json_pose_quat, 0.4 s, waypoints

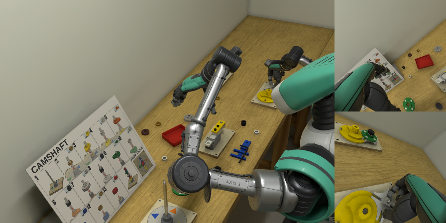R 442 -541 42, 2 0 -100, 75 -66 1, 16, tips 15 25 124, 16 67 124, 6 43 73, -10 40 65, -21 39 58. L 459 97 303, 0 0 -100, -100 0 0, 96, tips 15 12 123, 21 -106 124, 4 -106 125, -13 -107 122, -28 -104 102. Base. Camera -103 1050 1059, 47 -67 -57, -83 -55 -4
{"right": {"position": [0.442, -0.541, 0.042], "rotation": [0.004, 0.912, 0.411, 0.007], "gripper": 0.016, "thumb": [0.015, 0.025, 0.124], "index": [0.016, 0.067, 0.124], "middle": [0.006, 0.043, 0.073], "ring": [-0.010, 0.040, 0.065], "little": [-0.021, 0.039, 0.058]}, "left": {"position": [0.459, 0.097, 0.303], "rotation": [0.001, 0.708, -0.706, 0.000], "gripper": 0.096, "thumb": [0.015, 0.012, 0.123], "index": [0.021, -0.106, 0.124], "middle": [0.004, -0.106, 0.125], "ring": [-0.013, -0.107, 0.122], "little": [-0.028, -0.104, 0.102]}, "base": [0.000, 0.000, 0.000]}

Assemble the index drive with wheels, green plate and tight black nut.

{"right": {"position": [0.442, -0.541, 0.041], "rotation": [0.005, 0.912, 0.411, 0.008], "gripper": 0.026, "thumb": [0.014, 0.017, 0.125], "index": [0.015, 0.076, 0.126], "middle": [0.006, 0.043, 0.074], "ring": [-0.010, 0.040, 0.066], "little": [-0.021, 0.039, 0.059]}, "left": {"position": [0.460, 0.097, 0.302]}}
